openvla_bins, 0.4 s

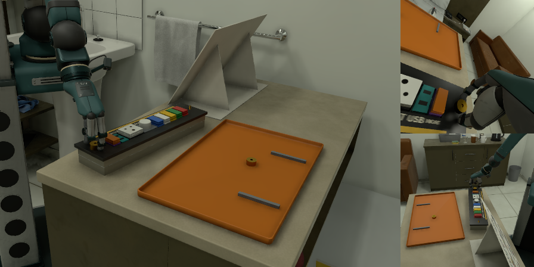R -237 19 889, -6 90 42, 48 40 -78, 12, tips 6 27 124, 24 66 126, 6 43 71. Base. Camera 475, 6 -90 -43

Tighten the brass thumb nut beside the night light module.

128 128 128 128 128 128 0 133 138 127 125 117 125 128 128 128 128 128 128
